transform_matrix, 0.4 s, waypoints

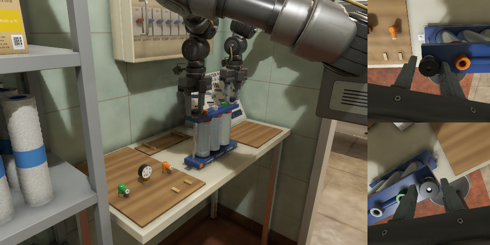R 503 -58 211, 0 1 -100, -32 -95 -1, 41. L 511 185 209, 0 0 -100, -28 -96 0, 41. Base. Camera -16 883 481, 60 -73 -34, -77 -64 1
right matrix: 0.948 -0.317 0.001 0.503 -0.317 -0.948 0.005 -0.058 -0.001 -0.005 -1.000 0.211; gripper: 0.041
left matrix: 0.960 -0.279 -0.003 0.511 -0.279 -0.960 0.001 0.185 -0.003 0.000 -1.000 0.209; gripper: 0.041
base: 0.000 0.000 0.000

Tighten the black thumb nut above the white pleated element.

right matrix: 0.818 0.576 0.001 0.503 0.576 -0.818 0.000 -0.058 0.001 0.001 -1.000 0.211
left matrix: 0.804 0.594 -0.002 0.511 0.594 -0.804 0.001 0.185 -0.002 -0.002 -1.000 0.209
base: 0.000 0.000 0.001
